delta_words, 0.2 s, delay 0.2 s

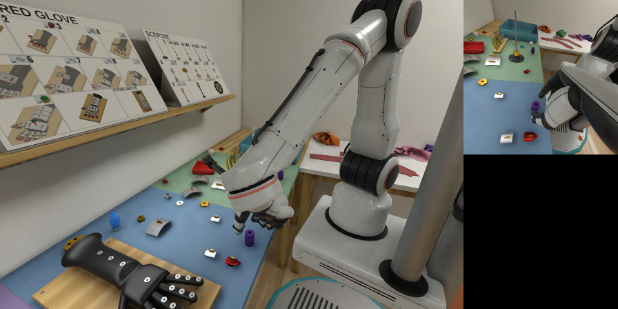R 44 404 494, -26 92 28, 71 -1 70, 25, tips 21 34 176, 22 99 178, 9 62 105, -14 57 94, -30 56 85. Base. Camera 1281, 0 37 93, 100 0 0

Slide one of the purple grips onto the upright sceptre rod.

R right 23 down 28 away 4 tipnear 1 cw 5 open 1t500500501i500500500m500500500r500500500l500500500
